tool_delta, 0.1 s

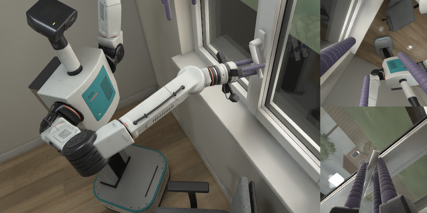R 224 652 670, 94 17 30, -11 97 -21, 31. L -31 489 849, 0 100 0, -36 0 -93, 116. Camera 2049, -13 76 63, 99 17 0

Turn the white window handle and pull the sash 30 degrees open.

R524488501504507476470 L501501500500500500500
